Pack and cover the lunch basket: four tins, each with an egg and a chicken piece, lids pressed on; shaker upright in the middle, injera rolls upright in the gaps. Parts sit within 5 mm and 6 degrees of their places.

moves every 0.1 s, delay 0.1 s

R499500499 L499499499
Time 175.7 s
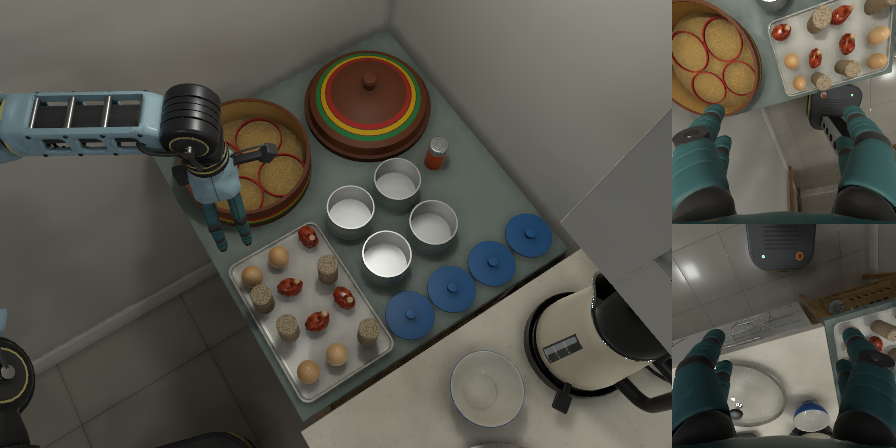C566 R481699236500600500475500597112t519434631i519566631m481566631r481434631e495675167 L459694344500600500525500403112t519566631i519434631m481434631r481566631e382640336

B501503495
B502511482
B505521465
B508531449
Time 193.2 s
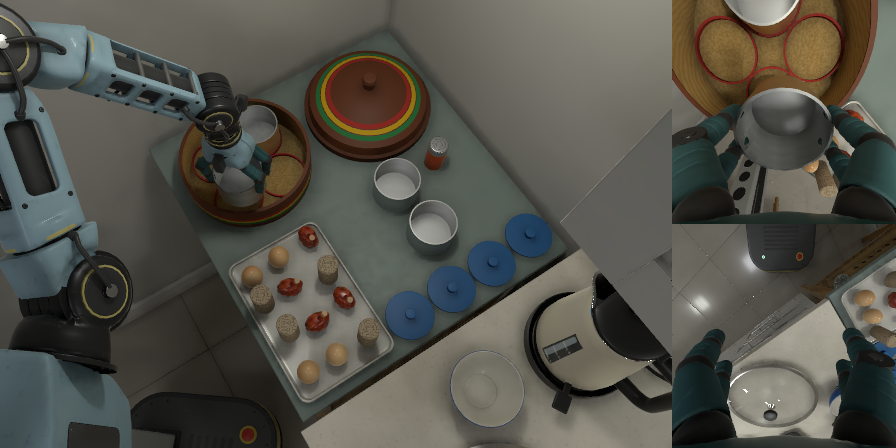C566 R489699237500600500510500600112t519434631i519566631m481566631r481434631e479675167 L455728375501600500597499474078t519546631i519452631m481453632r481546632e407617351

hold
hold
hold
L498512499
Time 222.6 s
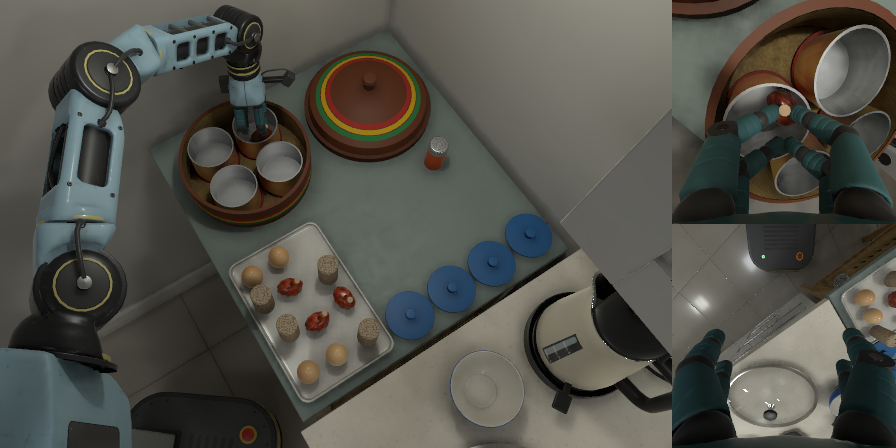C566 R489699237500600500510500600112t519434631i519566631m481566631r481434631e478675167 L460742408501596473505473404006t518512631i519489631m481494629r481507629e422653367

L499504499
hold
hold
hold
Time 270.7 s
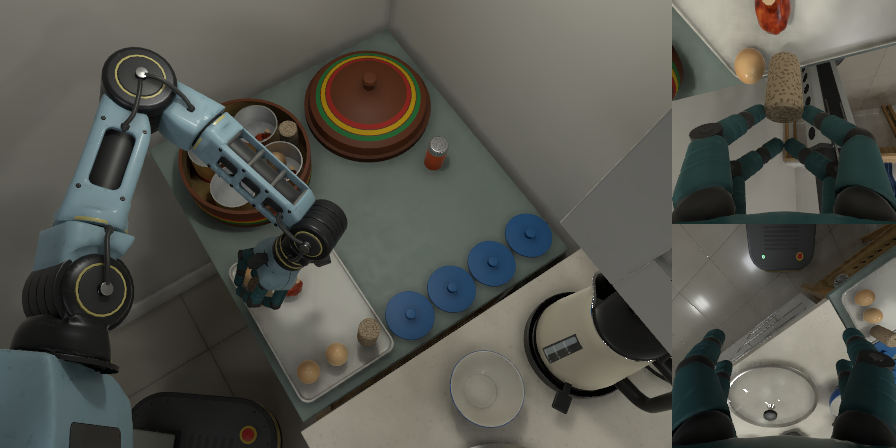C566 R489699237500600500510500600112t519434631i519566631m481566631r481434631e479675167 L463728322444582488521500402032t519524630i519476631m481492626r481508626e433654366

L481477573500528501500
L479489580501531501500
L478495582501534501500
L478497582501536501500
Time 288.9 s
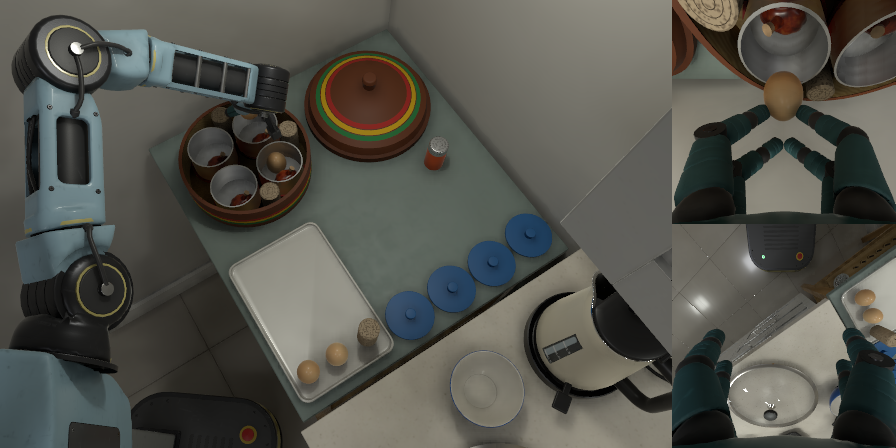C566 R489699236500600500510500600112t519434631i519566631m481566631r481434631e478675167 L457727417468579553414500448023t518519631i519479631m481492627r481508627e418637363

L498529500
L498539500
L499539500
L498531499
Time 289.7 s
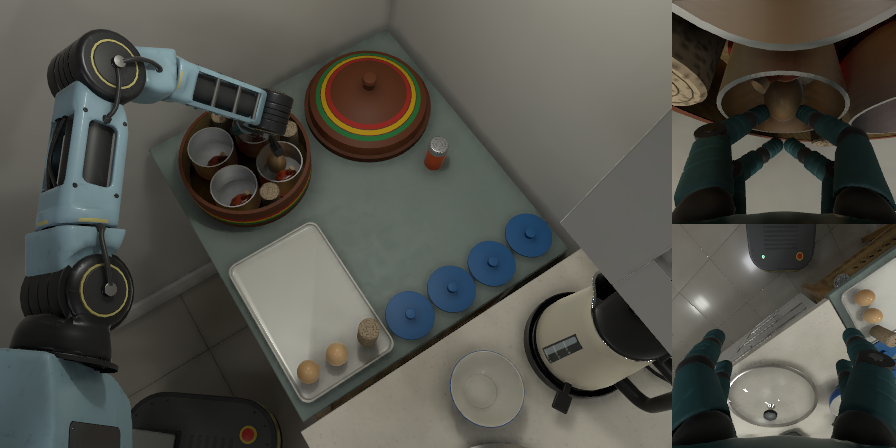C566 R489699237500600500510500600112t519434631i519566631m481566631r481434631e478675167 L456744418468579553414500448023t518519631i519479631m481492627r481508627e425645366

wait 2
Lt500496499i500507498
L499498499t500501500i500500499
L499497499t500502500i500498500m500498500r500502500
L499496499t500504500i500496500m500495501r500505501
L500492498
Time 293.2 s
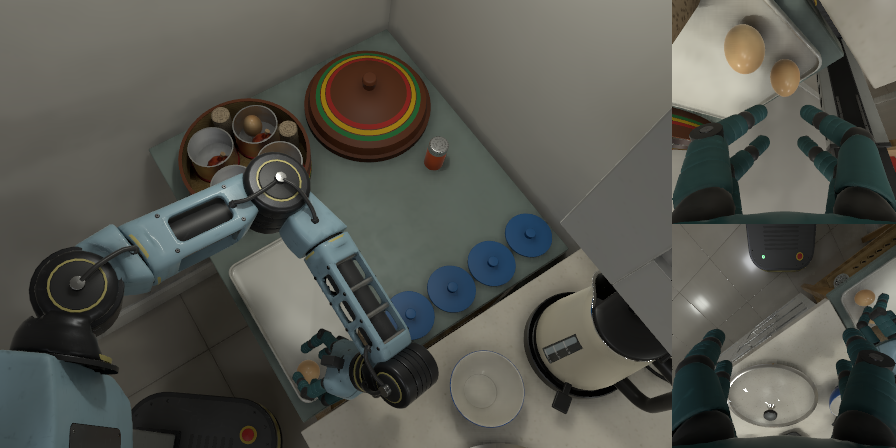C566 R489699237500600500510500600112t519434631i519566631m481566631r481434631e479675167 L490735288441579517473500404031t518523631i519476631m481477631r481523631e477676338

L485520502e497499504
L481529504e496502504
L485529503
L491522502
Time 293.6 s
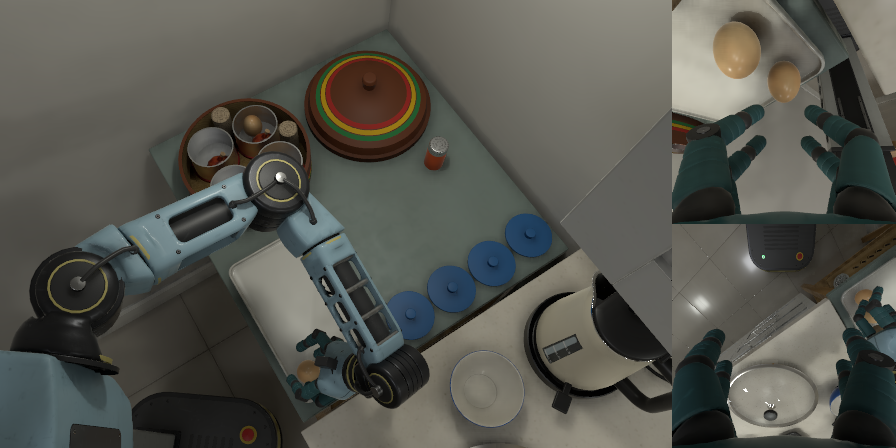C566 R489699236500600500510500600112t519434631i519566631m481566631r481434631e479675167 L488738288441579517472500404038t518528631i519473631m481473631r481526631e477676339

L496512500
hold
hold
hold
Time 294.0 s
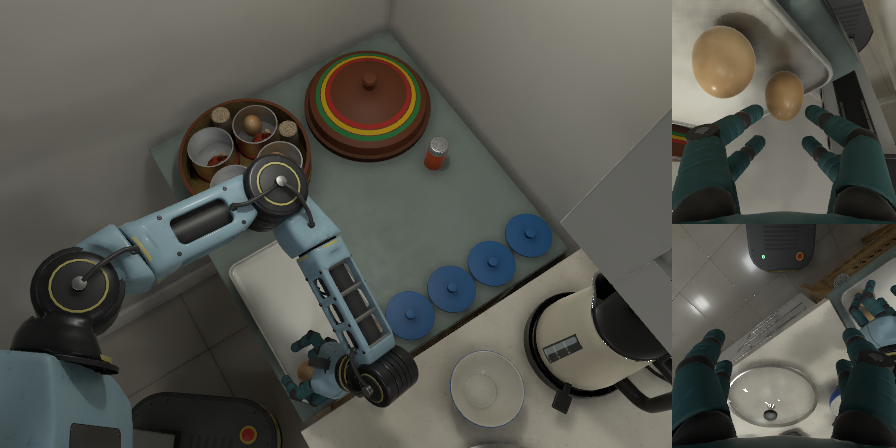C566 R489699237500600500510500600112t519434631i519566631m481566631r481434631e479675167 L485746289440579517473500404040t518528631i519472631m481472631r481528631e476677339

hold
hold
Lt500488500i500512500m500512500r500489500
L499500500
Lt500488500i500512500m500512500r500489500
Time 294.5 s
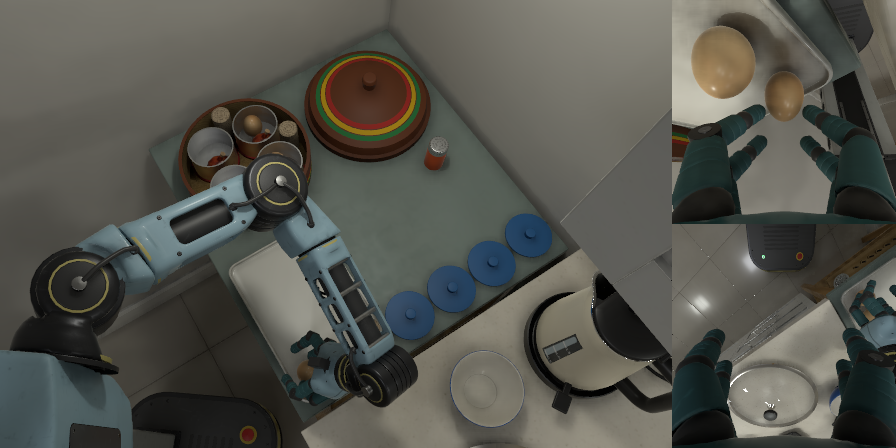C566 R489699237500600500510500600112t519434631i519566631m481566631r481434631e479675167 L485746289441579517473500404029t518522631i519477631m481477631r481523631e476677339

Lt500498499i500503499m500503499r500499500
L499501499t500496497i500508497m500505497r500496498
Lt500494496i500511495m500506496r500494497
hold
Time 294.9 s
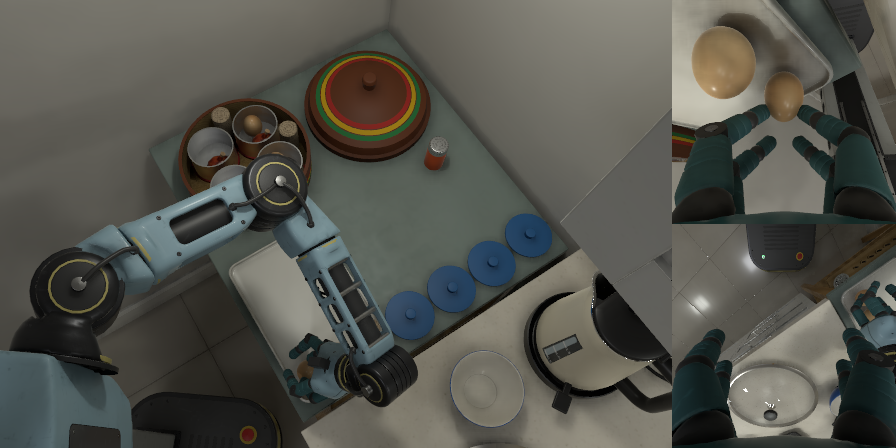C566 R489699236500600500510500600112t519434631i519566631m481566631r481434631e479675167 L485746289441579517473500404024t518520631i519480631m481485630r481516630e476677339

Lt500491498i500513496m500506498r500494498
L499494499
L499484499
L497469505500501500500
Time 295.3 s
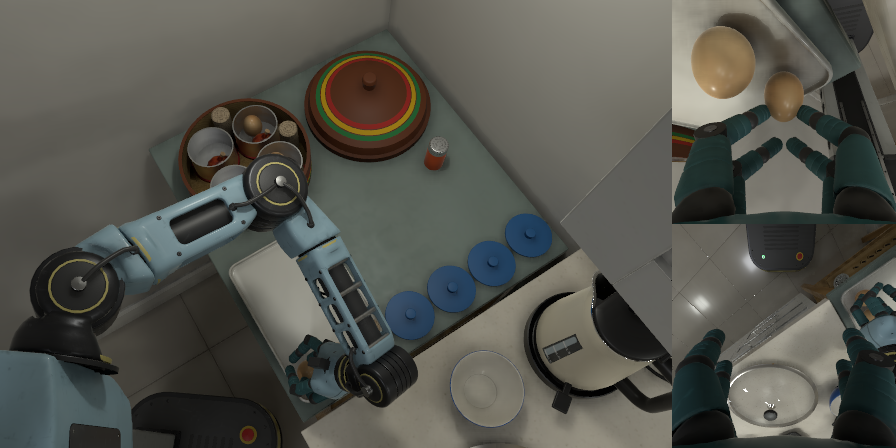C566 R489699236500600500510500600112t519434631i519566631m481566631r481434631e479675167 L485745289441579517473500404023t518519631i519480631m481491627r481510628e476677339

L492454514500502500500
L485451530500505500500
L476460549500508500500
L470475563500511501500
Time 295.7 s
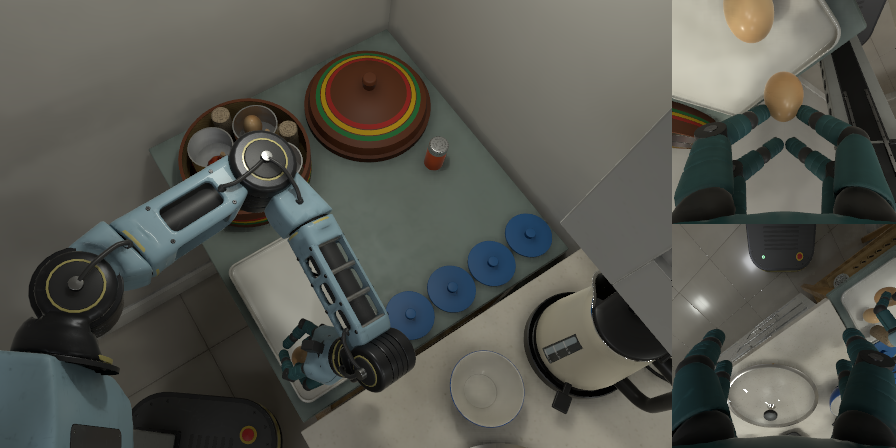C566 R489699236500600500510500600112t519434631i519566631m481566631r481434631e479675167 L482731295442579519469500405023t518519631i519480631m481492627r481509627e473672345

L466487571500513501500
L465494574501514501500
L464497575501515501500
L464498575501516501500
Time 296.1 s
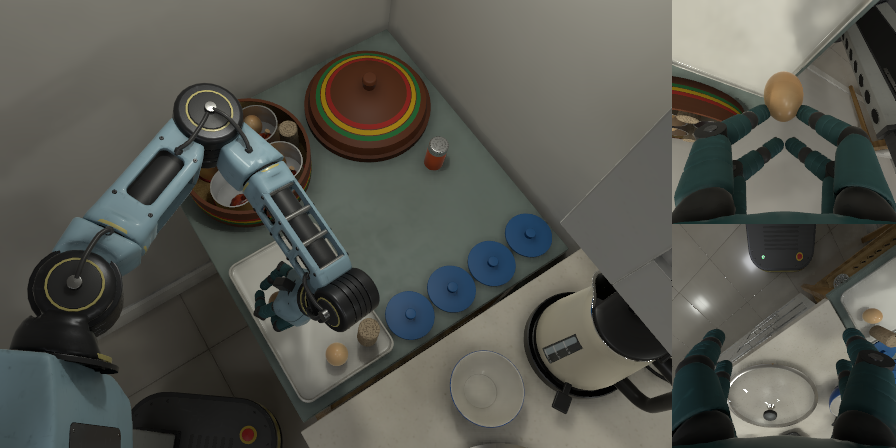C566 R489699237500600500510500600112t519434631i519566631m481566631r481434631e479675167 L472727320446580526456500410023t518519631i519480631m481492627r481509627e455665359

L463499574501517501500
L463499574501518501500
L464499575502518501500e430476504
L464498575502518501500e431475497
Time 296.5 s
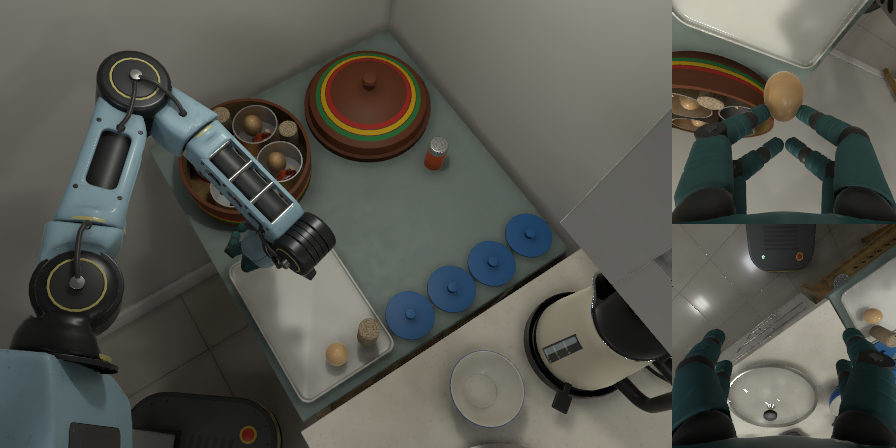C566 R489699237500600500510500600112t519434631i519566631m481566631r481434631e478675167 L461727345451580536440499420023t518519631i519480631m481492627r481509627e432657366

L464498575501517500500e433474490
L463498575501517500500e440472484
L463498575501516500500e446473481
L464498575501515500500e455475480
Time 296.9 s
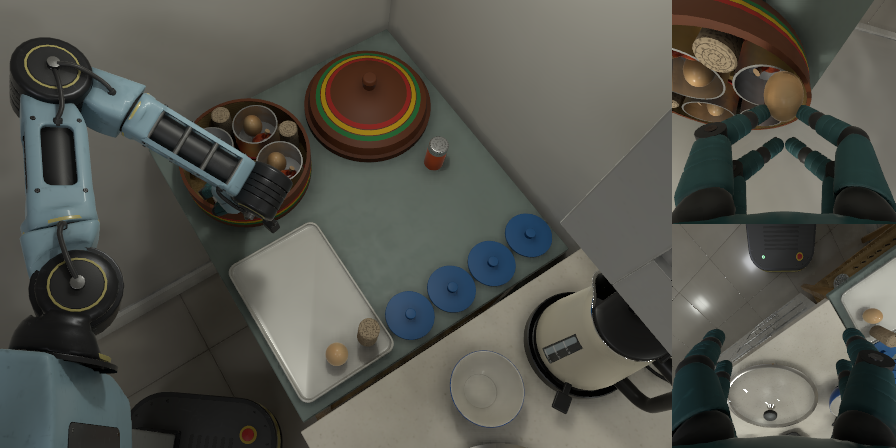C566 R489699237500600500510500600112t519434631i519566631m481566631r481434631e478675167 L450727371459579545426500433023t518519631i519480631m481492627r481509627e409648364

L464498575501514500500e463478480
L466498570501512500500e473483483
L470498561502510500500e481489487
L478497544502507500500e487493491
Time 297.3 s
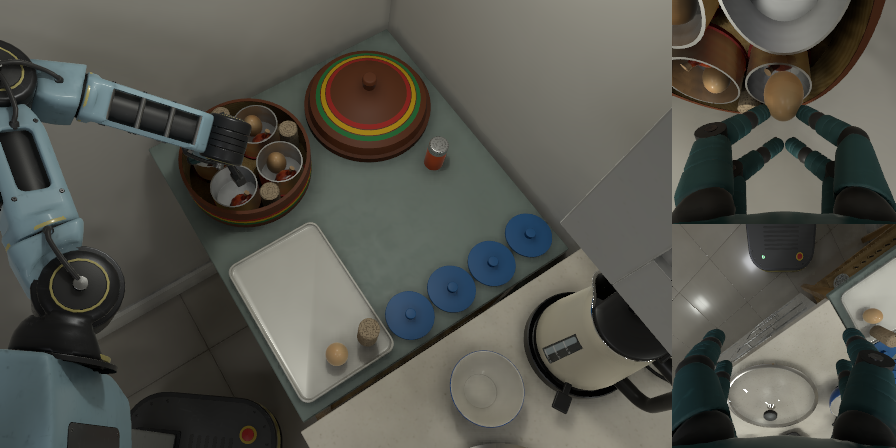C566 R489699237500600500510500600112t519434631i519566631m481566631r481434631e478675167 L439727395466579550417499444023t518519631i519480631m481492627r481509627e396641358

L486498525501504500500
hold
hold
hold
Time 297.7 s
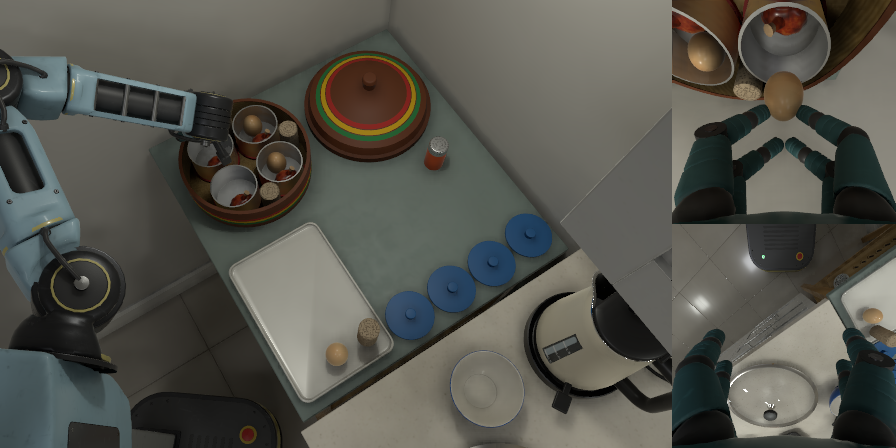C566 R489699237500600500510500600112t519434631i519566631m481566631r481434631e479675167 L435727404468579552414500448023t518519631i519480631m481492627r481509627e393639356

L499499499
L499502499
L499515499
L499529499
L499538499e518515513
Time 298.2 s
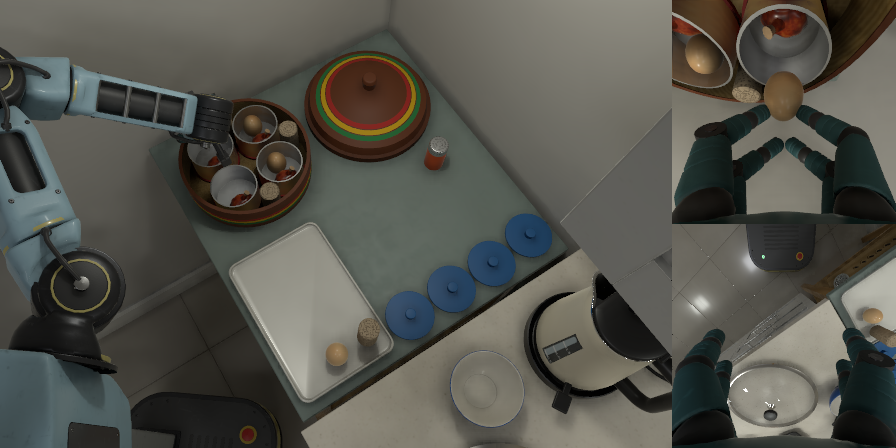C566 R489699236500600500510500600112t519434631i519566631m481566631r481434631e479675167 L435730404468579553414500448023t518519631i519480631m481492627r481509627e393639356

L499539500e516516512
L499531499
L498522499
L498511498
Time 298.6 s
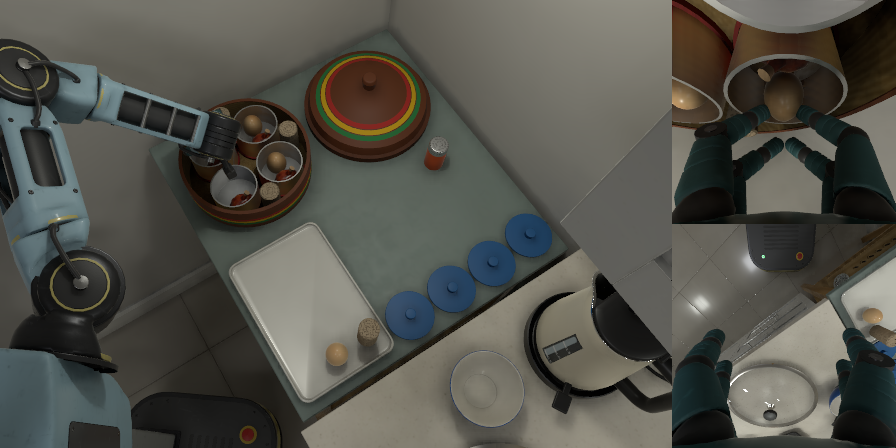C566 R489699237500600500510500600112t519434631i519566631m481566631r481434631e478675167 L435742405468579553414500448023t518519631i519480631m481492627r481509627e399644360

hold
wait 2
Lt500494498i500510497
Lt500498499i500503499
L499498499t500501500i500499500m500499500r500501500
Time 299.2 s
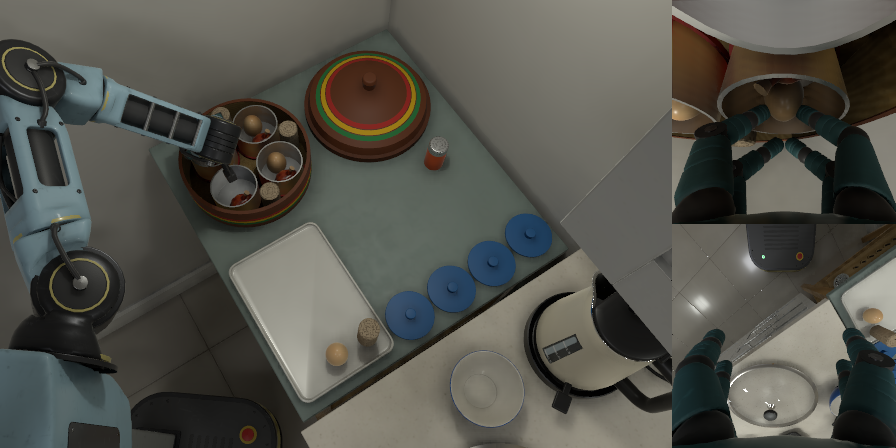C566 R489699237500600500510500600112t519434631i519566631m481566631r481434631e478675167 L435744404468579553414500448023t518519631i519480631m481492627r481509627e401645361

L499497499t500503500i500497500m500497500r500503500
L500493498t500504500i500496500m500495500r500505500
L501488496i500497500
L507479486500499500500t500501500i500499500m500492502r500508502
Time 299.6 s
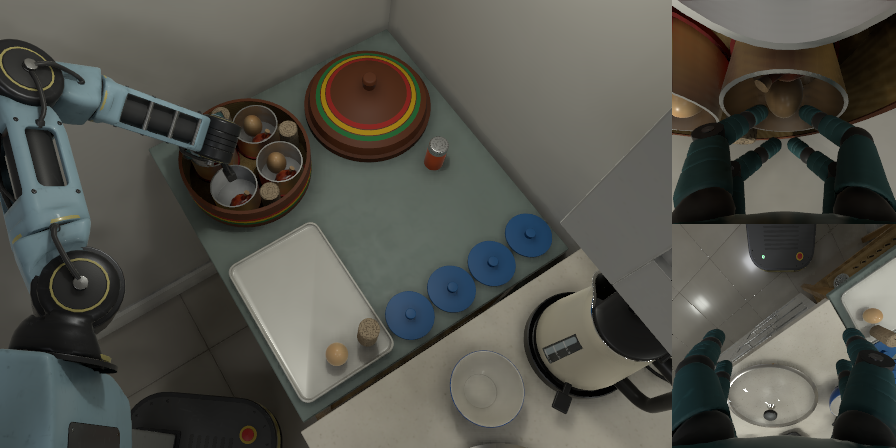C566 R489699237500600500510500600112t519434631i519566631m481566631r481434631e478675167 L435743404468579553414500448030t518523631i519476631m481489627r481512627e400645361

L515473474500497500500i500501500m500491503r500508503
L526474457500491500500m500491503r500508503e506504503
L536481444500486500500m500493502e519515510
L543490435500481500500r500503501
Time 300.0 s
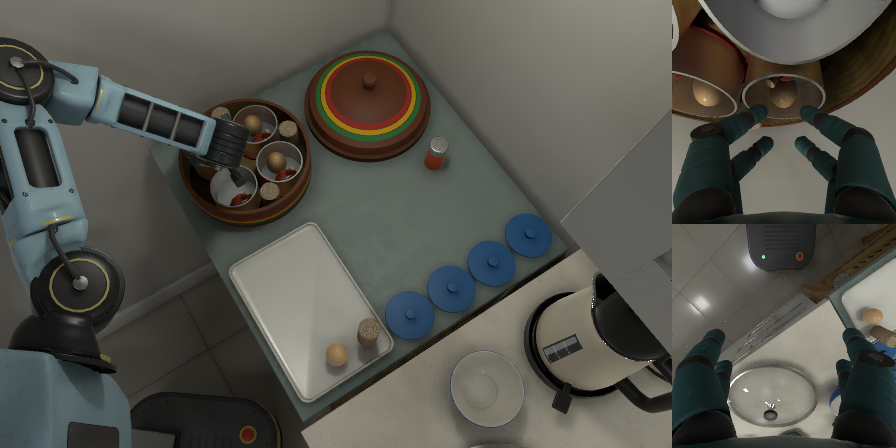C566 R489699236500600500510500600112t519434631i519566631m481566631r481434631e478675167 L440735395466579551417500444030t518523631i519476631m481480630r481521630e399643360

L545496432500478501500
L545499430500475501500r500501500
L545500430500473501500m500499501r500501500
L545500429500471500500
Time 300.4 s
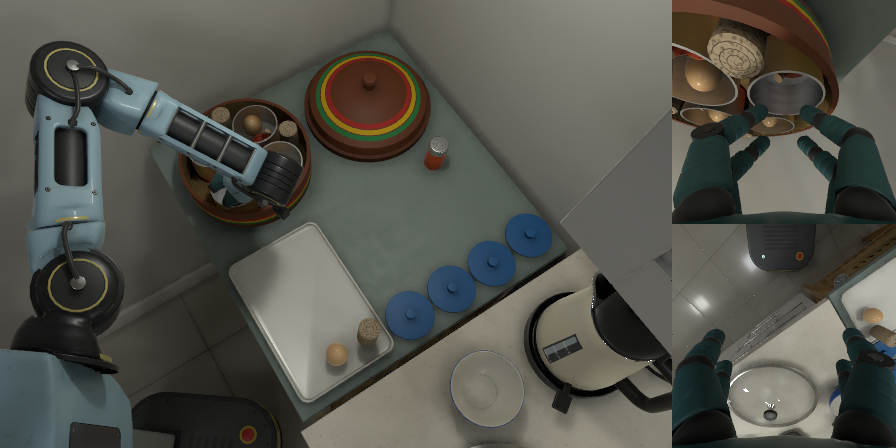C566 R489699237500600500510500600112t519434631i519566631m481566631r481434631e479675167 L455734372454579541434500425030t518523631i519477631m481477630r481523631e413651365

L545500429500470500500
L545501429500470500500t500501500
L545501429499470500500e564516489
L545501430499470500500
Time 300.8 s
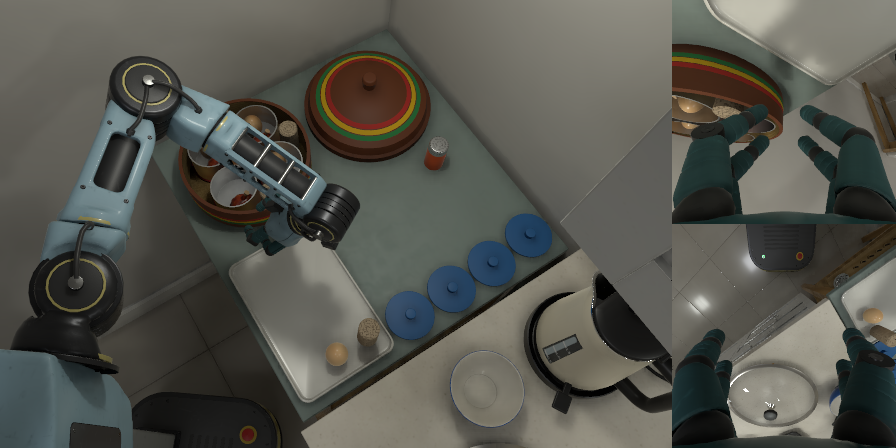C566 R489699237500600500510500600112t519434631i519566631m481566631r481434631e479675167 L470734348443579523463501407031t518523631i519477631m481476631r481523631e435659366

L545500430499470500500
L545500430500471500500
L545500429500473500500
L544500429500475499500
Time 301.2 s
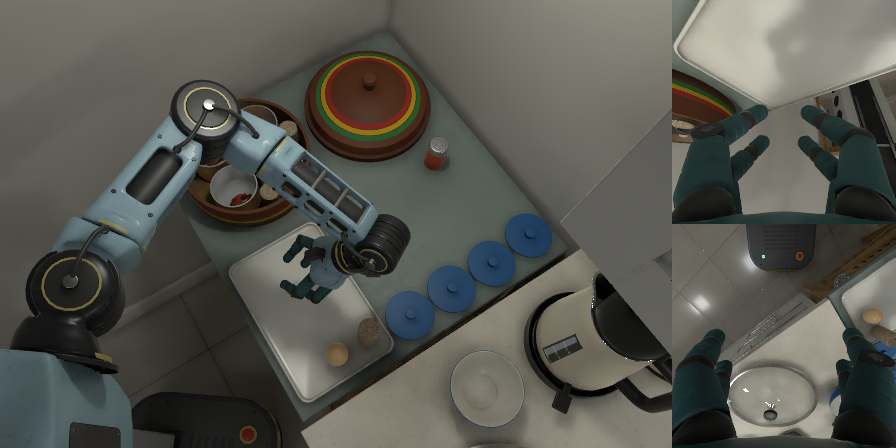C566 R489699237500600500510500600112t519434631i519566631m481566631r481434631e478675167 L485734325438578503495500400031t518524631i519477631m481476631r481523631e454664360

L543500430499478499500
L537500438499482499500
L530500449499486499500
L518500468
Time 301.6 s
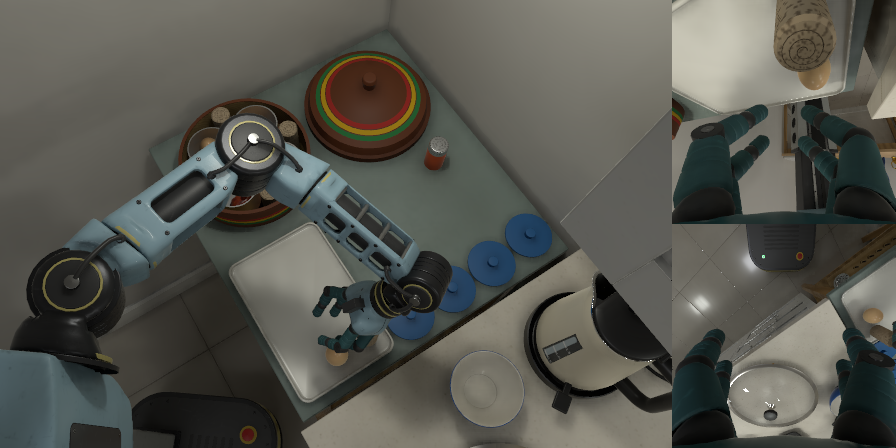C566 R489699236500600500510500600112t519434631i519566631m481566631r481434631e479675167 L499734303439578488519500402031t518524631i519477631m481476631r481523631e469668349

L509500483
hold
hold
hold
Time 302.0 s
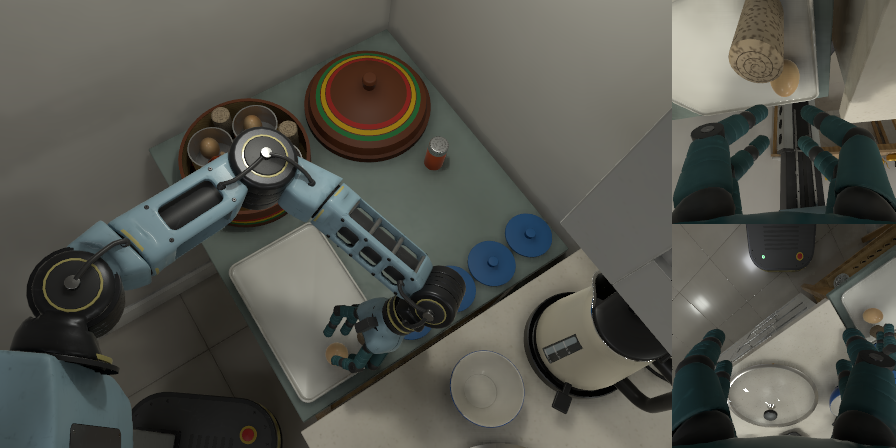C566 R489699237500600500510500600112t519434631i519566631m481566631r481434631e479675167 L503735297440579485524500403031t518524631i519477631m481476631r481523631e474670345

hold
L490513496t500504500i500495500m500496500r500505500
L482526494e497507501
L481531495i500496500e498508500
L488526496
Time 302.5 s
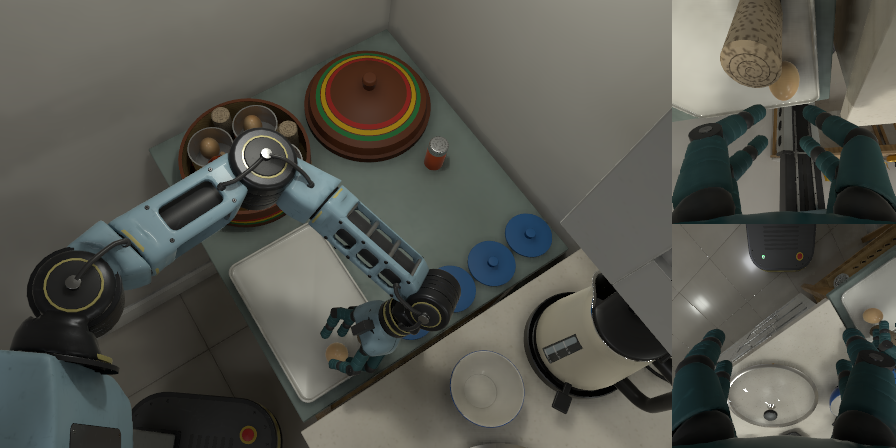C566 R489699236500600500510500600112t519434631i519566631m481566631r481434631e479675167 L501738296440579485524500403037t518527631i519474631m481474631r481526631e473671345

L494516498
hold
hold
hold
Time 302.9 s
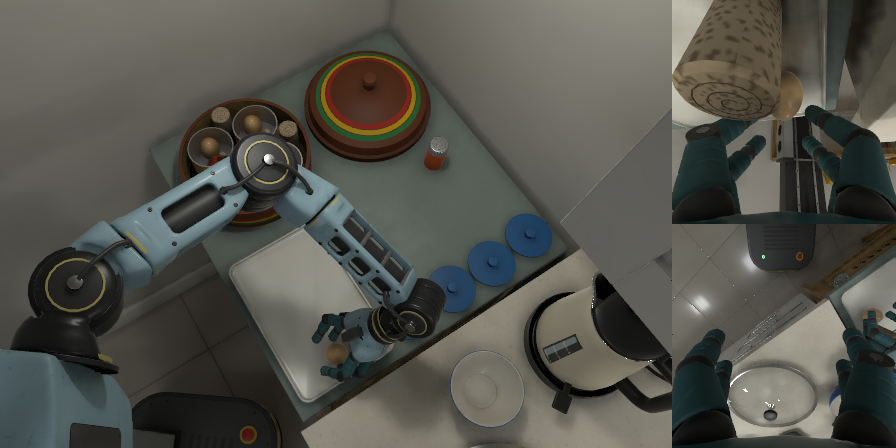C566 R489699237500600500510500600112t519434631i519566631m481566631r481434631e479675167 L498745295440579485524500403040t518528631i519472631m481473631r481528631e473673345

hold
hold
L499500500t500494500i500506500m500507500r500494500
Lt500488500i500512500m500513500r500488500
Lt500488500i500512500r500488500
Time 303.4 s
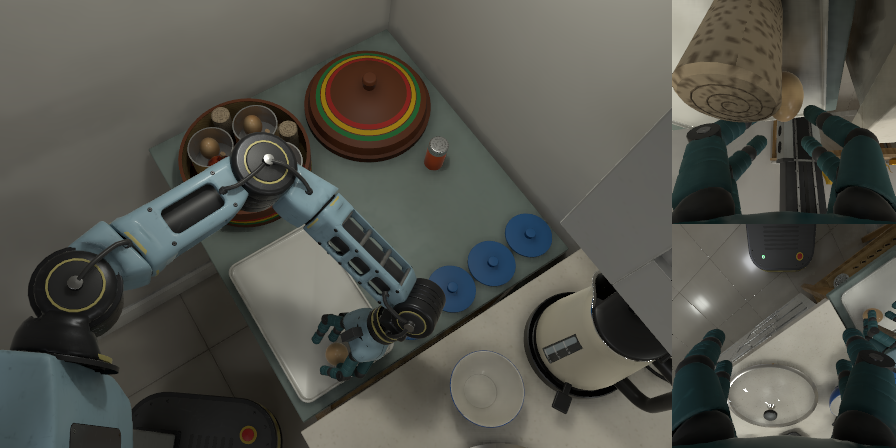C566 R489699237500600500510500600112t519434631i519566631m481566631r481434631e479675167 L498746295440579485524500403034t518525631i519475631m481476631r481526631e473673345

L499500499t500495500i500505500m500506500r500494500
Lt500501499i500500499m500504499r500495500
Lt500496498i500507498m500504498r500497499
Lt500492497i500512496m500509496r500493497
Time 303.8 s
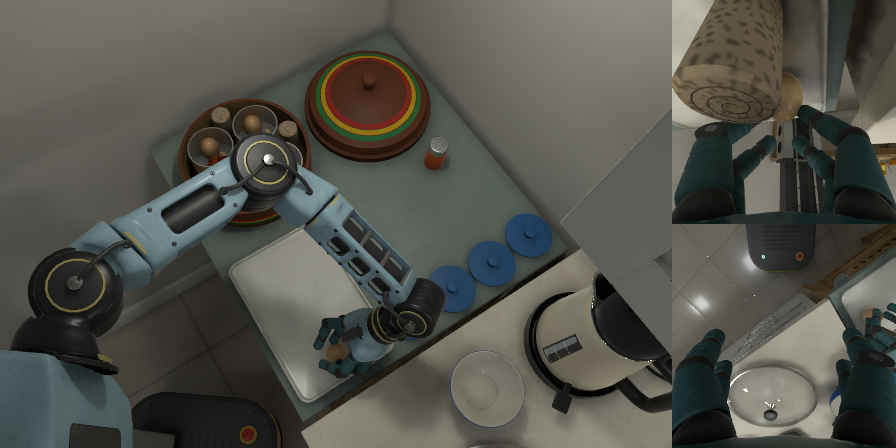C566 R489699236500600500510500600112t519434631i519566631m481566631r481434631e479675167 L498746295440579485524500403026t518520631i519478632m481485631r481516631e473673345

Lt500490497i500515495m500511496r500491496
L499494499
L499483499i500514496m500504499
L496468505500502500500
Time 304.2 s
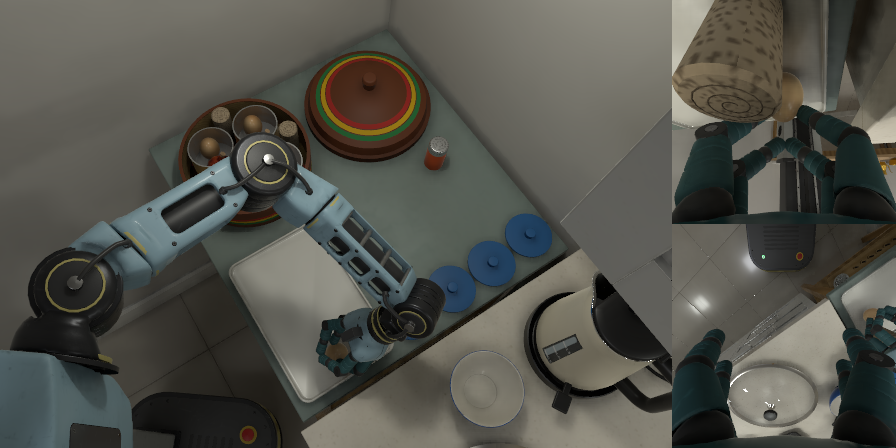C566 R489699237500600500510500600112t519434631i519566631m481566631r481434631e479675167 L498746295440579485524500403023t518519631i519480631m481494628r481509628e473673345

L490453515500506500500
L480451531500512500500
L470460548501519500500
L462475561501525501500
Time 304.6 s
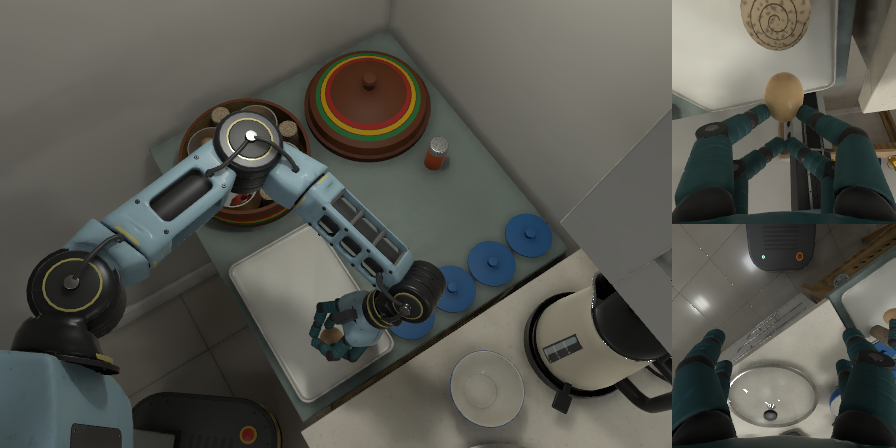C566 R489699236500600500510500600112t519434631i519566631m481566631r481434631e479675167 L494731302440579490516499401023t518519631i519480631m481494628r481508628e469668350

L458487568501529501500
L456495570500533502500
L455498570501535502500
L454499570501537501500
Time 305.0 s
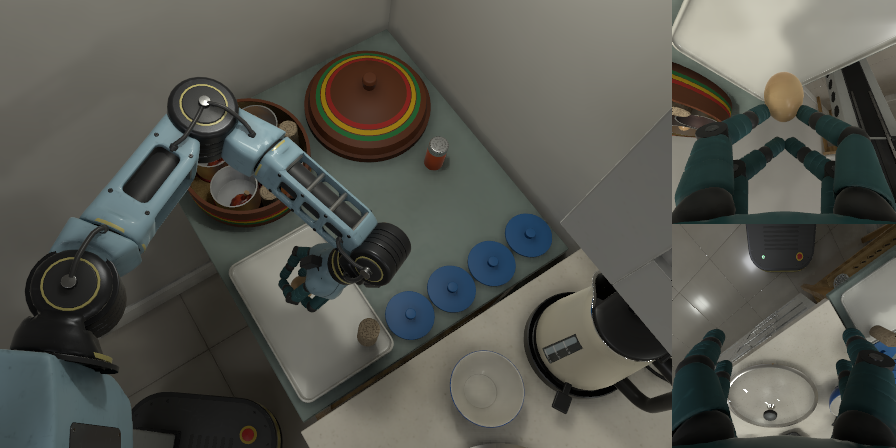C566 R489699237500600500510500600112t519434631i519566631m481566631r481434631e479675167 L483727322440580507488500401023t518519631i519480631m481494628r481508628e454663360

L454498571501538501500
L454498571501537501500
L454498571501536501500e427483506
L454499571501534501500e424480498
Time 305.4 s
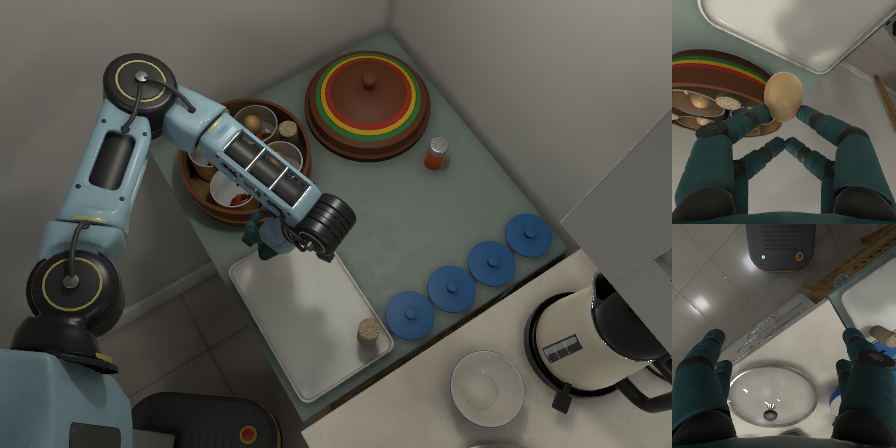C566 R489699237500600500510500600112t519434631i519566631m481566631r481434631e479675167 L466727350450580534444500417023t518519631i519480631m481494628r481508628e434658366

L455499571501531501500e423478490
L457498566501527501500e431475484
L463497557501521501500e444476482
L473497542502515500500e463481485
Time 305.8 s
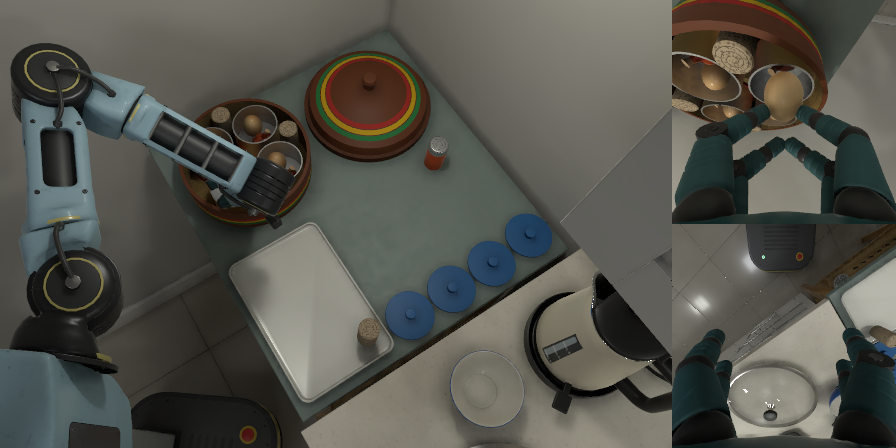C566 R489699237500600500510500600112t519434631i519566631m481566631r481434631e479675167 L454727371462579547422500438023t518519631i519480631m481494628r481508628e408651364

L484498524e479490490
L493499510
hold
hold
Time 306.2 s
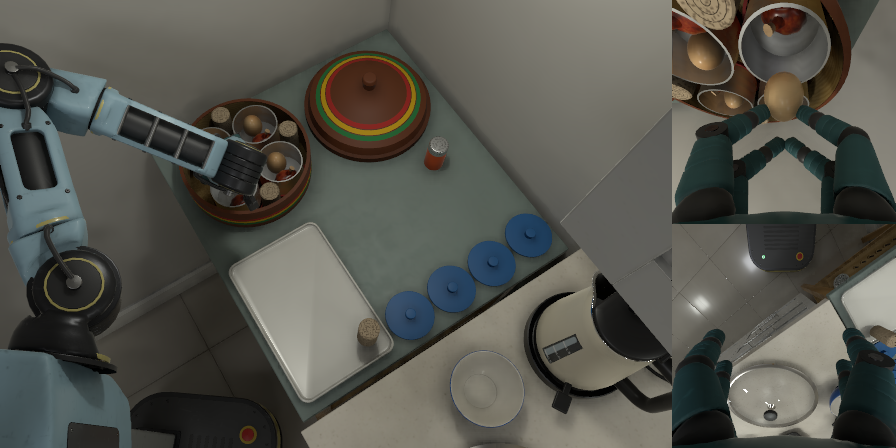C566 R489699236500600500510500600112t519434631i519566631m481566631r481434631e478675167 L448727382468579553414500449023t518519631i519480631m481494628r481508628e398646360

hold
L498515499500500500500
L498530499
L499540499
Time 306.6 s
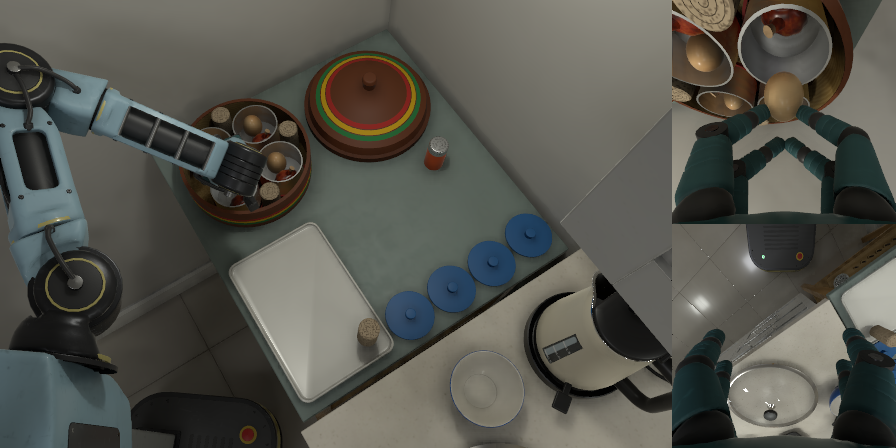C566 R489699236500600500510500600112t519434631i519566631m481566631r481434631e479675167 L448729382468579553414500449023t518519631i519480631m481494628r481508628e399646361

L499540499e522512509
L499532499
L498522499
L498511499
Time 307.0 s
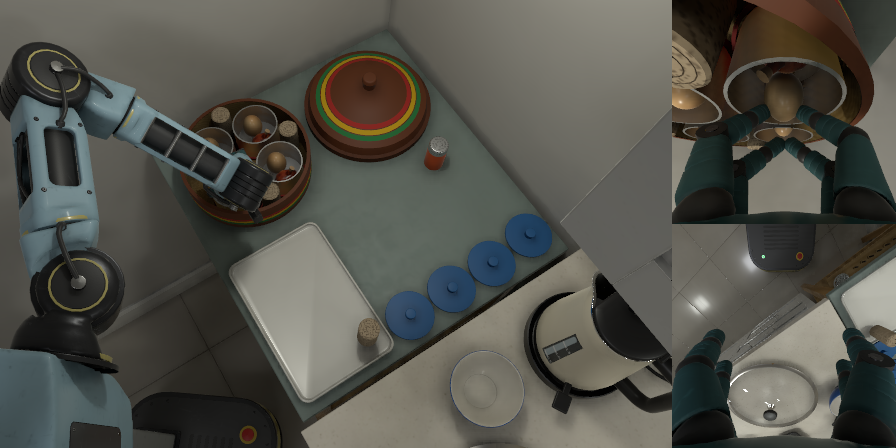C566 R489699237500600500510500600112t519434631i519566631m481566631r481434631e479675167 L448742383468578553414500449023t518519631i519480631m481494628r481508628e406650364

hold
hold
hold
Lt500494499i500511497r500499500
L500498499t500498500i500504499m500501500
